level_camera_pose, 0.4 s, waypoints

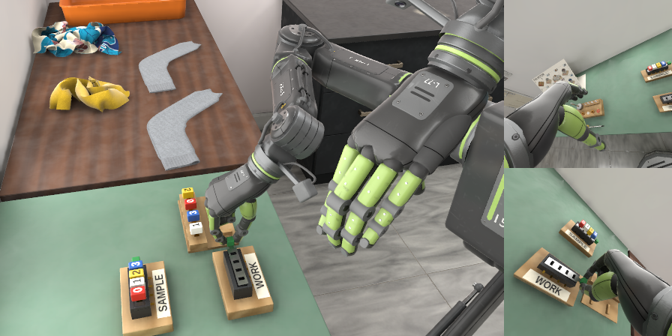R -29 584 608, -3 100 8, -97 -1 -26, 1, tips 16 35 124, 16 59 125, 7 45 63, -10 43 56, -22 42 51. L 125 305 364, 0 100 0, 83 0 56, 96, tips 15 12 123, 21 -106 124, 4 -106 125, -13 -107 122, -28 -104 102. Base. Camera 649, 1 59 81, 100 -1 0
R493646402497600508403499474001t500500500i500500500m500500500r500500500l500500500 L531576341500600500583500556096t500500500i500500500m500500500r500500500l500500500 B500500500

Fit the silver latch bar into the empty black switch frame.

R493647401497600506403499475000t501509498i501490497
